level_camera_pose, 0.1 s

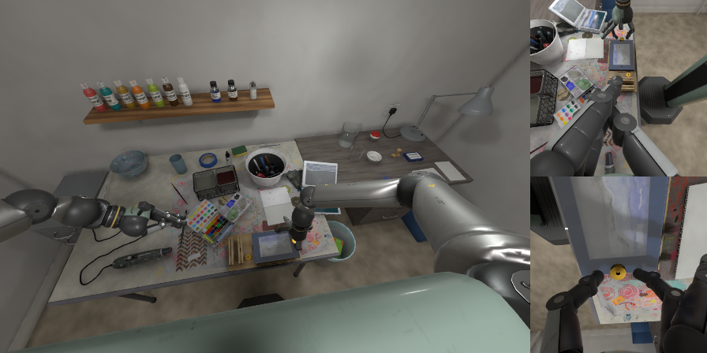R 133 825 294, 0 100 0, -14 0 99, 40, tips 0 -30 145, 23 102 129, 0 28 146, -23 102 129. L -285 564 242, 72 68 12, 11 6 -99, 0, tips 0 -22 143, 23 -3 154, 0 -32 158, -23 -10 156. Base. Head -9 52. Camera 888, 0 78 62, 100 0 0
R533706324500600500486500599040t500500500i500500500m500500500r500500500 L429641311572568512511506401000t500500500i500500500m500500500r500500500 B500500500 E500500

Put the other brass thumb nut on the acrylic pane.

R532702323500600500478500598039t500501499i500499500 L429641310573568512511506401000t500485490i500494501m500518499 E499500
